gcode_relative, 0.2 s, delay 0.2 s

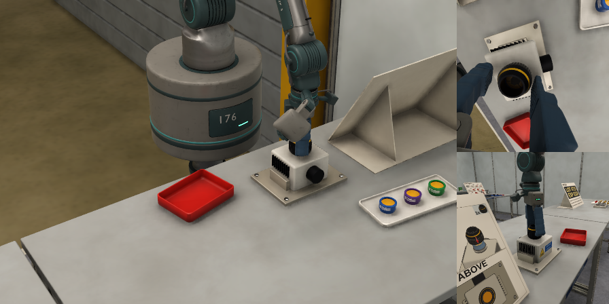R 510 -4 111, 0 0 -100, 87 -49 0, 69. Base. Camera 1738 -910 1082, -73 42 -54, 50 86 -1

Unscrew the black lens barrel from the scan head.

G91 G1 X-3.3 Y-3.5 Z-0.4 A0.1 B0.0 C-8.0 S68.7
